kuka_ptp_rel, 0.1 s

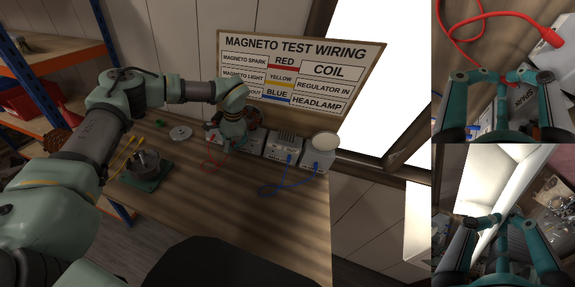R joints 157 64 -134 80 -128 148 -49, 389 -524 322, 0 0 -100, -100 2 0, 0, tips 0 -11 146, 4 2 146, -5 2 145. L joints 96 29 -104 84 -115 91 86, 588 168 37, 10 0 -99, 51 86 5, 12, tips 0 14 134, 13 -8 132, -10 -9 134. Torso joints 304. Base. Head 23 42. Camera 103 30 506, 69 29 -67, 38 -92 0

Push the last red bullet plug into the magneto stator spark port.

R: GRIP(33.8)
L: PTP_REL {A1 0.04, A2 0.00, A3 0.01, A4 -0.03, A5 0.02, A6 0.05, A7 -0.06}
L: GRIP(0.0)
L: SET_middle({middle_x 0.3, middle_y 0.9, middle_z 0.0})
